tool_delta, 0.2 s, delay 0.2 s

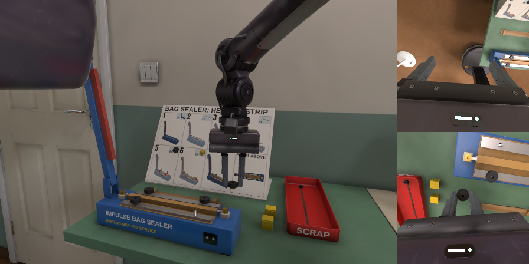R 82 223 564, 0 100 0, -99 0 12, 24. L -387 -61 803, 0 100 0, 94 0 -34, 110. Base. Camera 341, 0 18 98, 100 0 0

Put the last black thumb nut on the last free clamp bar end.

R516516500500500466496 L500500500 B500500500
